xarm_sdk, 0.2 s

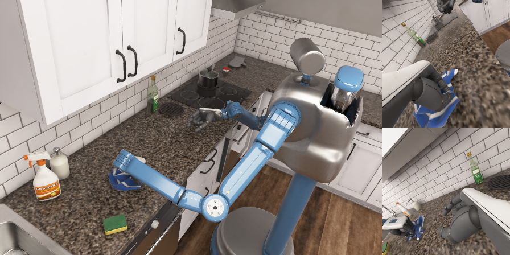R 540 164 1086, 16 89 -42, 98 -18 0, 18, tips 21 39 177, 30 95 178, 1 61 105, -16 57 94, -31 56 85. L 621 575 931, 1 -2 -100, -37 93 -2, 0, tips 22 -57 174, 23 -77 176, 9 -64 90, -14 -60 80, -31 -59 73. Camera -61 1424 2037, 36 -74 -56, -86 -50 11
right.set_servo_cartesian([540.5, 164.0, 1086.4, 179.6, -65.1, 80.3])
right.set_gripper_position(112)
right.move_thumb(21.2, 38.6, 176.5)
right.move_index(30.2, 94.6, 178.4)
right.move_middle(0.9, 61.3, 105.2)
right.move_ring(-15.9, 56.9, 94.1)
right.move_little(-30.8, 55.5, 84.7)
left.set_servo_cartesian([620.8, 574.6, 931.4, -178.9, 0.1, -158.0])
left.set_gripper_position(0)
left.move_thumb(22.4, -56.6, 174.1)
left.move_index(23.4, -76.6, 176.1)
left.move_middle(9.3, -64.0, 90.0)
left.move_ring(-14.1, -60.4, 80.0)
left.move_little(-31.2, -59.1, 72.8)

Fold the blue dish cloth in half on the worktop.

right.set_servo_cartesian([540.9, 164.3, 1086.2, 179.6, -65.1, 80.2])
right.set_gripper_position(115)
right.move_thumb(21.7, 38.4, 177.2)
right.move_index(28.4, 94.2, 178.3)
right.move_middle(0.7, 62.2, 105.8)
right.move_ring(-16.1, 57.0, 94.1)
right.move_little(-30.0, 55.4, 84.0)
left.set_servo_cartesian([620.6, 574.0, 934.5, -178.9, 0.1, -158.0])
left.move_thumb(25.4, -88.6, 160.1)
left.move_index(29.4, -45.6, 160.9)
left.move_middle(9.3, -64.0, 89.5)
left.move_ring(-14.2, -60.7, 79.4)
left.move_little(-30.5, -58.7, 73.3)
